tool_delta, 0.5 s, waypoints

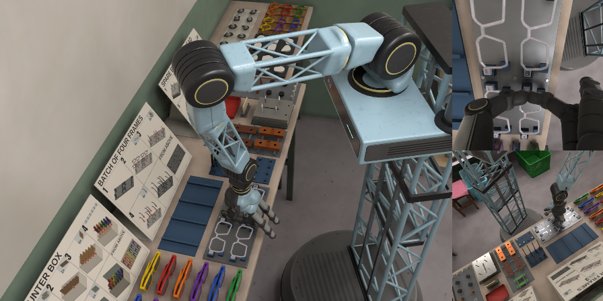R -30 1351 999, 0 100 0, 96 0 -28, 0, tips 0 -12 158, 30 107 171, 0 8 160, -30 107 171. Camera 1390, -5 71 71, 100 7 0

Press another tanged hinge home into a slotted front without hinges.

R500500504t500504498i500500500m500495498r500500500
